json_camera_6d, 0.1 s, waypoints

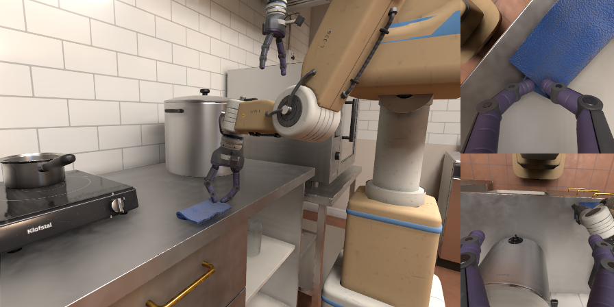R 134 -263 773, -1 99 16, -58 13 -81, 126, tips 0 -74 146, 0 74 147. L -30 128 710, -21 97 12, -96 -18 -23, 7, tips 0 13 146, 0 -11 146. Camera 1159, 1 -99 -16
{"right": {"position": [0.134, -0.263, 0.773], "rotation": [0.816, 0.102, -0.569, -0.578, 0.125, -0.806], "gripper": 0.126, "thumb": [0.000, -0.074, 0.146], "index": [0.000, 0.074, 0.147]}, "left": {"position": [-0.030, 0.128, 0.710], "rotation": [0.204, 0.164, -0.965, -0.957, -0.176, -0.233], "gripper": 0.007, "thumb": [0.000, 0.013, 0.146], "index": [0.000, -0.011, 0.146]}}

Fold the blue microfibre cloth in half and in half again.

{"right": {"position": [0.133, -0.263, 0.772], "rotation": [0.816, 0.103, -0.569, -0.578, 0.125, -0.806], "gripper": 0.126, "thumb": [0.000, -0.074, 0.146], "index": [0.000, 0.074, 0.147]}, "left": {"position": [-0.033, 0.129, 0.712], "rotation": [0.054, 0.165, -0.985, -0.982, -0.168, -0.082], "gripper": 0.018, "thumb": [0.000, 0.017, 0.146], "index": [0.000, -0.018, 0.147]}}
